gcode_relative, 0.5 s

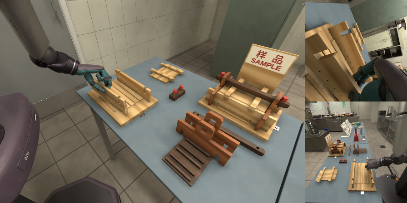R 358 272 103, 31 -38 -87, 89 44 13, 8, tips 15 35 124, 24 58 125, 6 58 125, -10 43 56, -22 42 51. Base. Camera 334 -277 487, 31 68 -67, 91 -41 0

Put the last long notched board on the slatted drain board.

G91 G1 X0.4 Y-0.4 Z-8.4 A0.3 B0.2 C-0.7 S0.0
